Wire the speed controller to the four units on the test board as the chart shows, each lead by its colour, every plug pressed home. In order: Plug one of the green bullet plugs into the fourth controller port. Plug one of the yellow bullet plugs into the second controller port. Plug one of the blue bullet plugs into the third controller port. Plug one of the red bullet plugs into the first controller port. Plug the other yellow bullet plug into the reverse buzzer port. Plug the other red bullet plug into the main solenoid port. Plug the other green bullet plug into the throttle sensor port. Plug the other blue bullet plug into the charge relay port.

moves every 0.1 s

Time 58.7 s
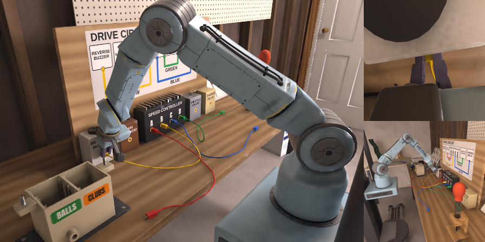C524 R436616450468590528565500576013e496508402

hold
R501501500500500499515
R501501500500500499511
R501501500500500500500
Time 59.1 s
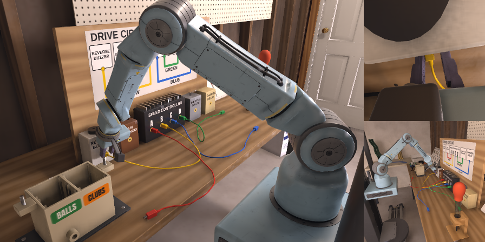C524 R437616449468591528565500576024e495509401

hold
hold
hold
R503493497500499500500
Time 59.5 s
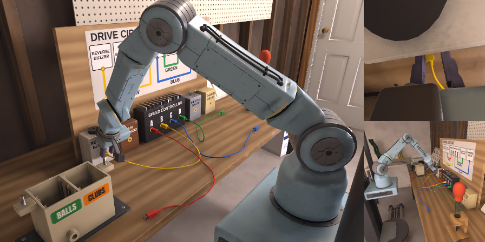C524 R437616449468590528565500576024e496508402

R506485493500497500500
R511475484500490500500
R518472475500483500500
R528480469500477500500
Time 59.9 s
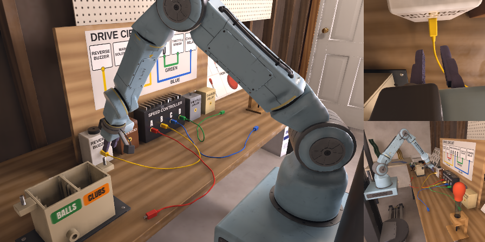C524 R443605441463590522550500587024e504498403

R535493465500474499500
R538500464500473499500
R539501463499473500500
R539502463499473500500
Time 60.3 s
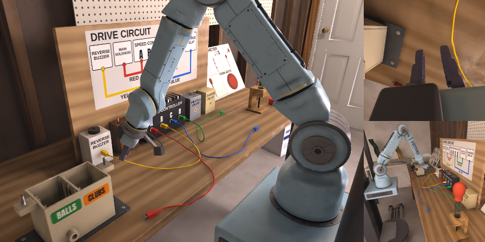C524 R460605425458591505512500599024e519488415

R539503463500473500500
R538504462500473500500
R538505464499473500500
R538506464499473500500
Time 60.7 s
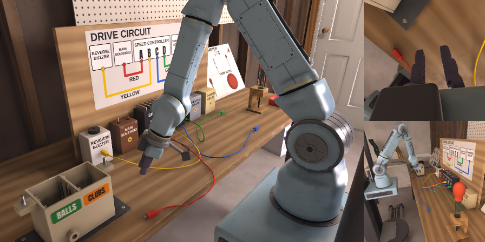C524 R476607409459591489472499596024e529486424

R537509464499473500500
R530516465499474500500
R522522469499477500500
R510522478499485499500
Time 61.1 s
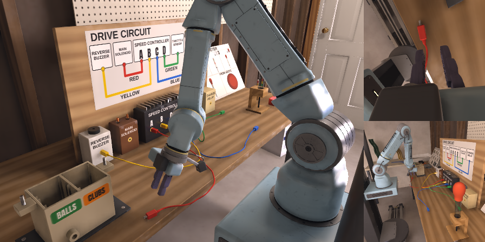C524 R488614395466590474439500580024e526490429

R502518488500493499500
R499510495500497500500
hold
R500500501
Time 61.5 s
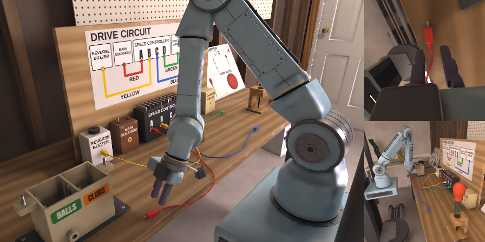C524 R488617393467591473436500577024e520494429

hold
R499501500
R497505498500501500500
R495511495500502500500
R493516493500502500500
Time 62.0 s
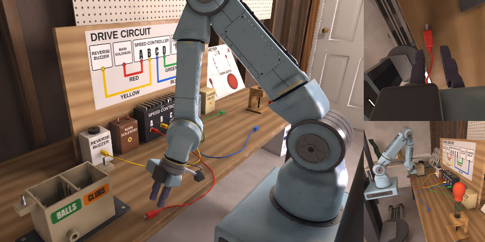C524 R487620392467591473437500578024e517496429

R493518493500502500500
R495514495
R497509497
R498504498
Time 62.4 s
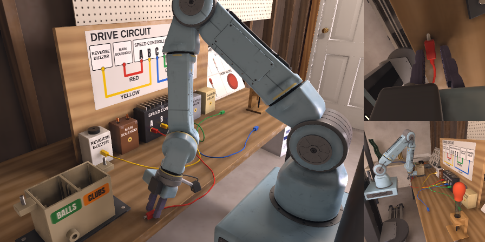C524 R484626390466591474439500579024e510502427

hold
hold
R501500500500500500476
hold
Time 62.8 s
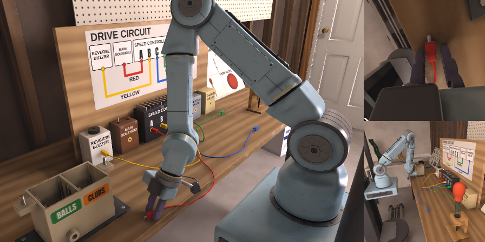C524 R484626390466591474439500579024e510502427

R500500500
hold
hold
hold
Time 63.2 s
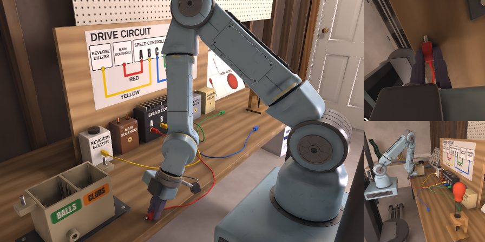C524 R484626390466591474439500579013e510502427

hold
hold
R499490500500502500500
R498478501500505500500
R496463508500513500500
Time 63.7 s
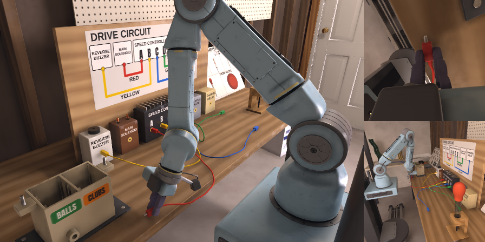C524 R484622390465590475442500581013e513498425

R493453518500521500500
R491456533500524500500
R490467548500526500500
R489480558500527500500
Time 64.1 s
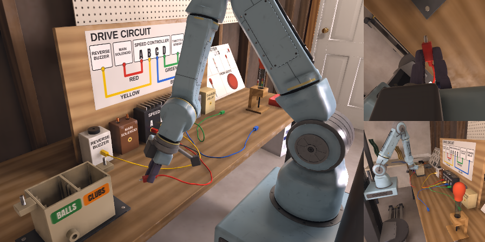C524 R480604404459591489473500596013e531483421

R489490562500527500500
R489499564500527500500
R490504565500527500500
R489506564501526500500
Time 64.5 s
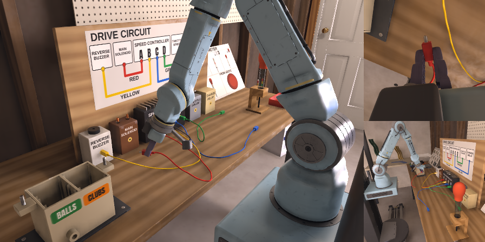C524 R476602431458591505514501599013e534483424

R487509563501526500500
R484516558501527500500
R480523551501526499500
R475526541501522499500
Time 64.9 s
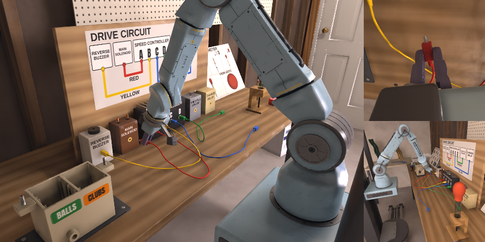C524 R469609457464591521551500586013e522491426

R472525531501517500500
R477518519501510500500
R485511510
R493505504500501500500
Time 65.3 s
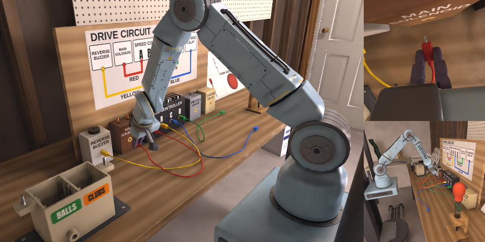C524 R459616467468591528565500576013e510501425

hold
hold
hold
R500500500
R500499502
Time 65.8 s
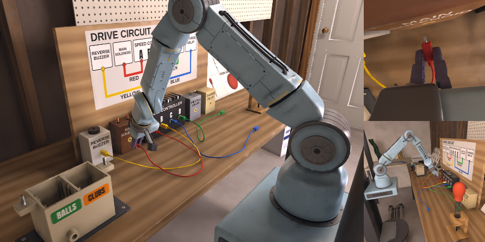C524 R459617467468591528565500576013e509502425

R501497504
R501497505
R501497505
R499499504
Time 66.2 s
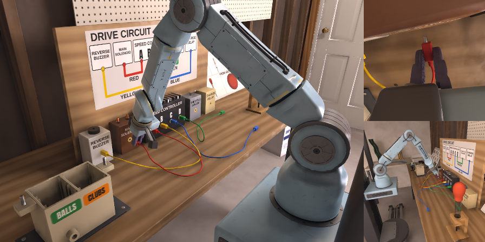C524 R459616469468591528565500576013e510501426

R497500504
R496500504
R496500504
R496500503
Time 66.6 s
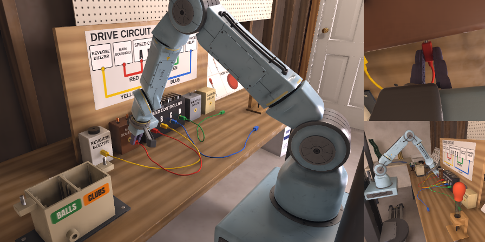C524 R458616471468591528565500576013e509502426

R496501503
R495500504
R495501504
R494501505
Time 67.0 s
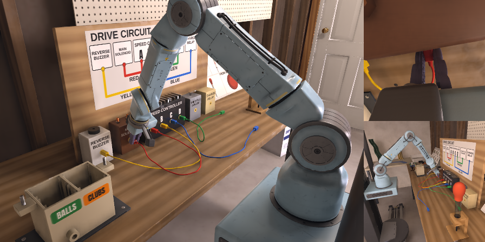C524 R457616472469591527566500575013e508503426

R493501506
R492501507
R492501506
R499501500
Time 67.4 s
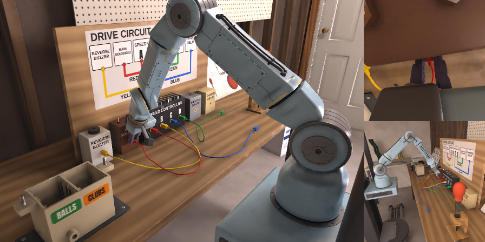C524 R456616472469591527566500575013e508504426

hold
hold
hold
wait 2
R500500499
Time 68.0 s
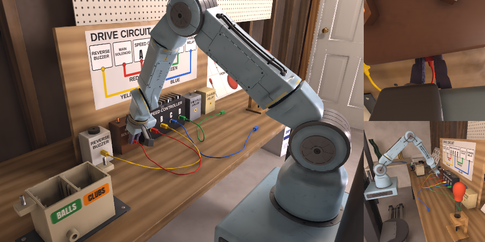C524 R456616472468591528566500576013e508504426

hold
R501500498
hold
hold
R500500500500500500500
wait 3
R500500500500500500514
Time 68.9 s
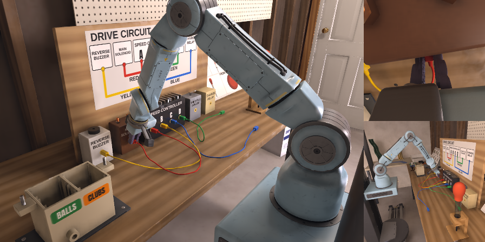C524 R456616472468591528566500576013e508504426

R500500500500500500511
hold
hold
hold
hold
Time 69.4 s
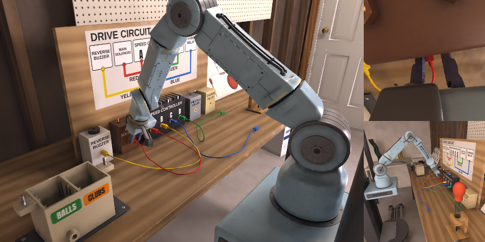C524 R456616472468591528565500576024e508504426

R503491496
R506482493500502500500
R515471497500508500500
R525467506500513500500
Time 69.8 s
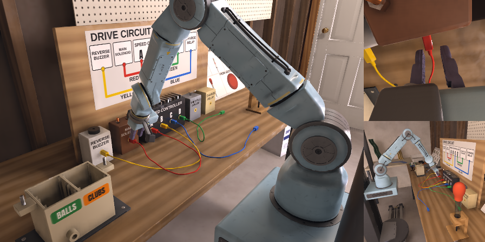C524 R459608471470591530569500572024e511498420

R535477523499517501500
R541493540499521500500
R542502550500522500500
R541503549500521500500
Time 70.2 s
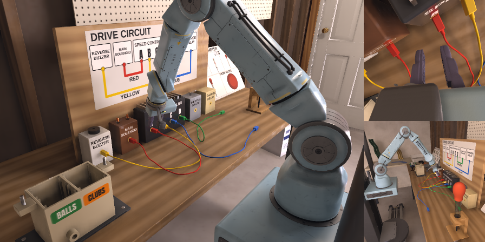C524 R476603486479591537587501549024e515495422

R542503550500521500500
R542503549500521500500
R543503547500521501500
R544503548500521501500
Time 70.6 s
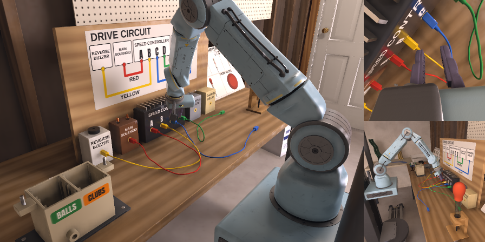C524 R495604507491591541598502519024e516499431

R543504548500521500500
R543504547500521500500
R543503548500521500500
R543502549500521500500
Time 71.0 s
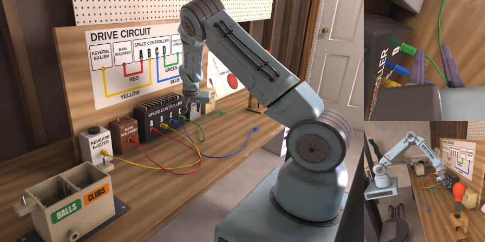C524 R511606526502591542600502490024e516509443

R541502549501520500500e500533529
R541503549501520500500e503536531
R542504549500521501500e509539535
R543506549500520501500
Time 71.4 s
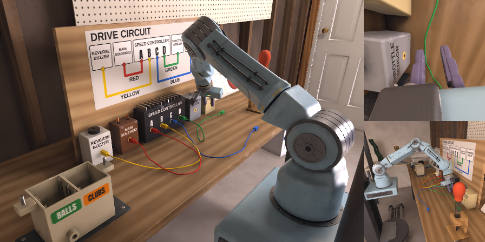C524 R532607550516591539590503456024e518525457

R539514544501518500500
R532521538501517500500
R521521525501511500500
R512516513501505500500
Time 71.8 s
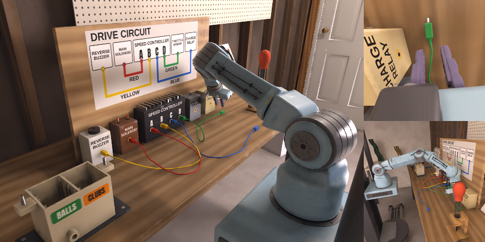C524 R545613565525591534578503437024e526543471

R503508504
hold
hold
hold
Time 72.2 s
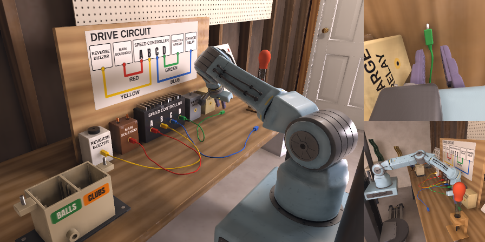C524 R547617567525590535576504435024e527545472

R501506503500500500504
R502513505500499500500
R504518507
R505518507500499500500
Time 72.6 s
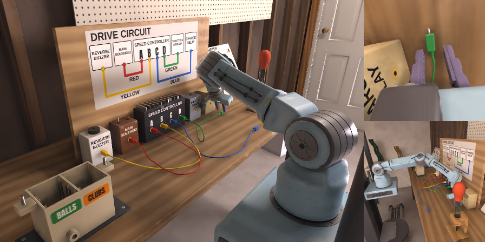C524 R548622569525590535577503436028e529549474

R505515506
R503509504
R501504501
R500501500500500500503
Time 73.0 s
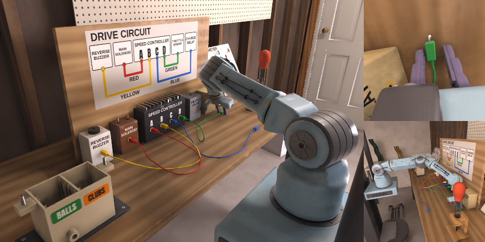C524 R549626571525590535577503436028e531553476

R500500500
R500500500500500500472
hold
hold
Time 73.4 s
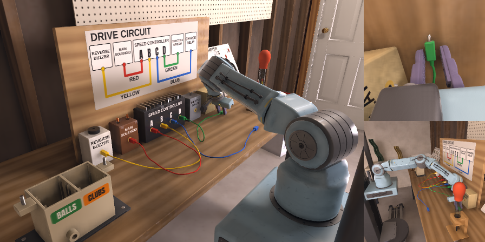C524 R549626571525590535577503436018e531553476

hold
hold
hold
hold
hold
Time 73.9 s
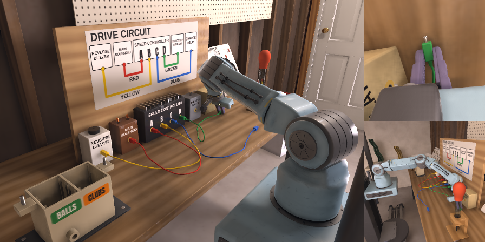C524 R549626571525590535577503436013e531553476

R500491501500498500500
R500481500500494500500
R499469498500487500500
R498462496500480500500
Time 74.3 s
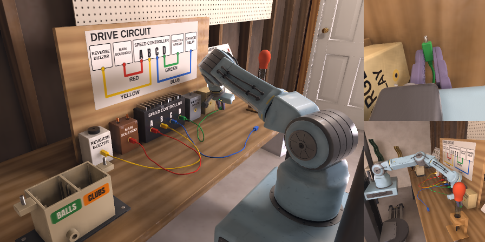C524 R549618570521590537583503444013e531545475

R497457492499476499500
R495456486499474499500
R491462476500474500500
R489470468500474500500
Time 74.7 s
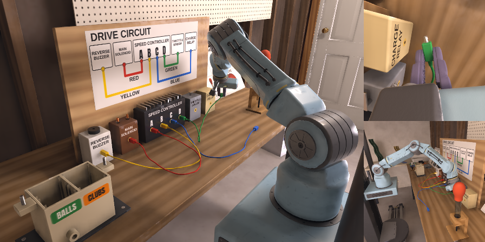C524 R547600564507590542598502479013e537521468

R488482462499474499500
R487494458499474499500e520459479
R485502456500474500500
R484506456500474500500
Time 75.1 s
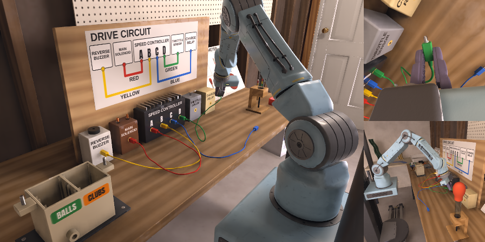C524 R542596549493590542599501514013e546502459

R482512458500474500500
R480519465500474499500
R480528483500474499500
R479534502500475500500
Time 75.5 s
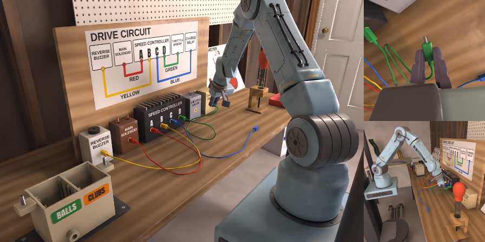C524 R532604532477590536583500555013e558499460

R479533514499478500500
R479526517500482500500
R483517515500490500500
R489509511500497500500
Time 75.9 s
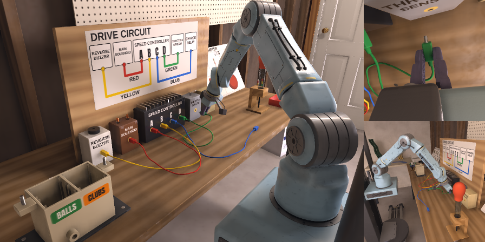C524 R524615538468591528566500575013e560511470

R494504506
hold
R500500500500500501500
R500500500
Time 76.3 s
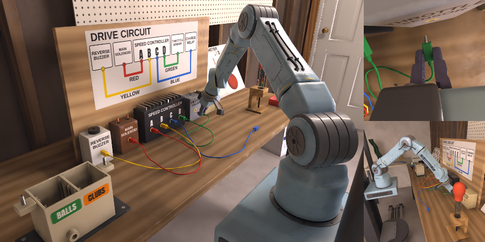C524 R522616540468591528565500576013e559513471

R500500500500500500500
R500500500
hold
R501499502
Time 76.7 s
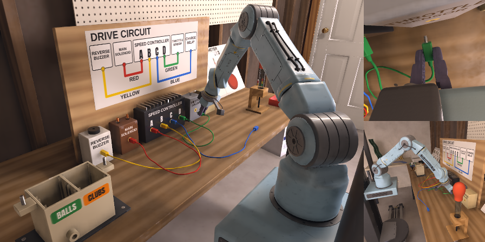C524 R522616540468590528565500576013e559513471

R501499504
R501499505
R501498505
R501498506
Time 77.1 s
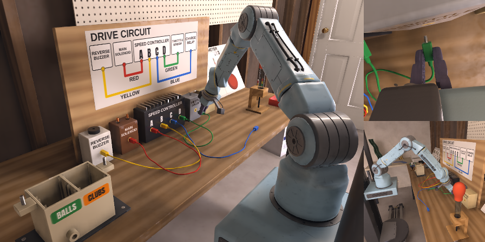C524 R522616541468591528565500576013e559513471

R501498505
R499499504
R497499504
R496500504
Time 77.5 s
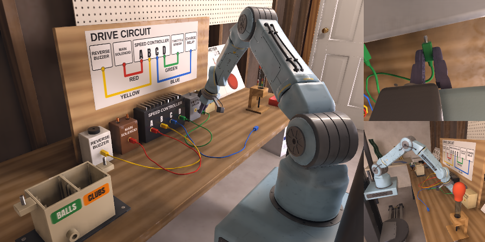C524 R522615544468591528565500576013e558514472

R496500504
R495500504
R495500504
R495500504
